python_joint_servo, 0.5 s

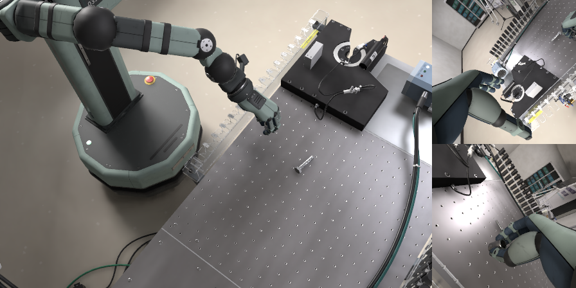R joints 112 -3 44 68 39 7 -18, 666 -11 69, 15 -3 -99, 98 11 15, 12, tips 13 26 104, 18 51 105, 4 49 106, -10 44 103. L joints 166 23 17 105 30 -23 -19, 530 246 281, 0 0 -100, -100 0 0, 81, tips 13 10 103, 18 -89 104, 3 -89 105, -11 -90 102. Torso joints 654. Camera 1012 -523 1110, -35 33 -88, 79 61 -8
right.servo_j([1.958, -0.057, 0.769, 1.186, 0.678, 0.120, -0.323])
right.gripper.move(0.012)
right.move_thumb(0.013, 0.026, 0.104)
right.move_index(0.018, 0.051, 0.105)
right.move_middle(0.004, 0.049, 0.106)
right.move_ring(-0.010, 0.044, 0.103)
left.servo_j([2.901, 0.399, 0.299, 1.829, 0.527, -0.403, -0.340])
left.gripper.move(0.081)
left.move_thumb(0.013, 0.010, 0.103)
left.move_index(0.018, -0.089, 0.104)
left.move_middle(0.003, -0.089, 0.105)
left.move_ring(-0.011, -0.090, 0.102)
torso.move(0.654)

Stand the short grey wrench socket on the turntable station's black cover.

right.servo_j([1.950, -0.292, 0.783, 0.947, 0.637, -0.108, -0.468])
right.gripper.move(0.000)
right.move_thumb(0.013, 0.035, 0.101)
right.move_index(0.017, 0.045, 0.103)
right.move_middle(0.004, 0.044, 0.104)
left.servo_j([2.899, 0.397, 0.300, 1.827, 0.527, -0.403, -0.339])
